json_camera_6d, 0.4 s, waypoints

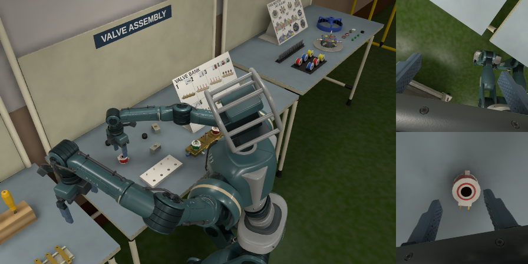R -366 92 1655, 1 76 65, 72 45 -53, 60. L -347 214 1046, 0 75 66, 39 -61 69, 110. Base. Camera 2039, 0 -75 -66
{"right": {"position": [-0.366, 0.092, 1.655], "rotation": [0.696, -0.475, 0.539, 0.718, 0.450, -0.531], "gripper": 0.060}, "left": {"position": [-0.347, 0.214, 1.046], "rotation": [-0.921, -0.257, 0.293, 0.390, -0.607, 0.692], "gripper": 0.110}, "base": [0.000, 0.000, 0.000]}

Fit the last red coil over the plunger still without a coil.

{"right": {"position": [-0.359, 0.103, 1.662], "rotation": [0.800, -0.397, 0.450, 0.601, 0.519, -0.608], "gripper": 0.060}, "left": {"position": [-0.347, 0.214, 1.046], "rotation": [-0.921, -0.257, 0.293, 0.390, -0.607, 0.692], "gripper": 0.110}, "base": [0.000, 0.000, 0.000]}
